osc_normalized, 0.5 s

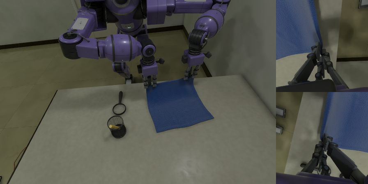R 525 120 101, 0 0 -100, 98 18 0, 0. L 475 367 101, 0 0 -100, -98 -18 0, 2. Camera 1144 109 702, -68 -8 -73, 1 99 -11

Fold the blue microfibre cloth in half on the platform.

[0.327, 0.054, 0.235, 0.002, 0.000, 0.013, 0.96, 0.315, 0.054, 0.211, 0.021, -0.074, 0.013, 0.92]
